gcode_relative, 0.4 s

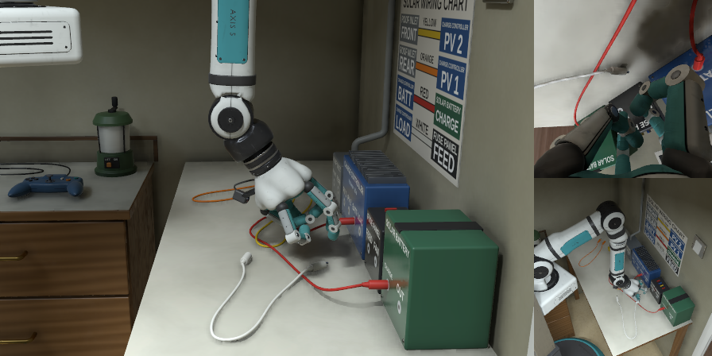R 507 -219 69, 51 -26 -82, 73 -38 57, 41, tips 0 28 100, 26 -8 108, 17 23 147, -17 23 147, -25 -8 109. Base. Camera -28 -1052 456, 45 85 -28, 89 -46 0

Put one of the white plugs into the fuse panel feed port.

G91 G1 X-1.0 Y0.2 Z4.3 A0.0 B0.0 C0.0 S41.4
